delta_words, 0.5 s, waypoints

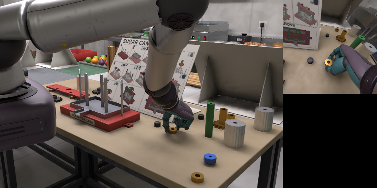R 106 374 896, -16 93 34, 90 0 43, 13, tips 15 27 124, 16 66 125, 6 44 70, -10 40 62, -21 39 56. Base. Camera 391, 0 28 96, 100 -1 0

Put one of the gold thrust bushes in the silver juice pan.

R up 46 close 13t501512497i502487496m500500495r500501495l500501496 B500500500
